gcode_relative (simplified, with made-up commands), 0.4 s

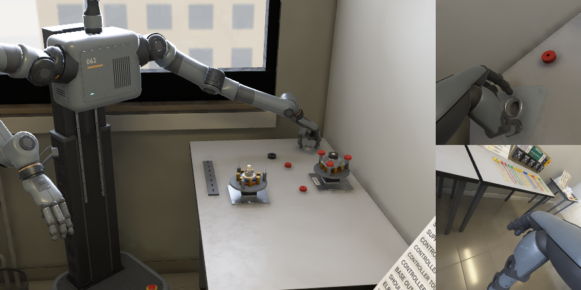R 443 -405 158, 0 0 -100, 100 0 0, 96, tips 17 -13 122, 29 106 123, 6 107 125, -18 107 121. L 430 801 22, 0 0 -100, -63 -78 0, 31, tips 17 -14 123, 26 -79 125, 6 -44 75, -13 -40 67. Base. Camera 1541 -894 883, -64 65 -40, 71 71 1

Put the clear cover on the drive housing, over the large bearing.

T2 G91 G1 X-0.2 Y0.1 Z-0.7 A0.0 B0.0 C0.0 S26.2
T2 M100 (thumb) 0.0 -3.6 0.0
T2 M100 (index) -0.6 4.0 0.0
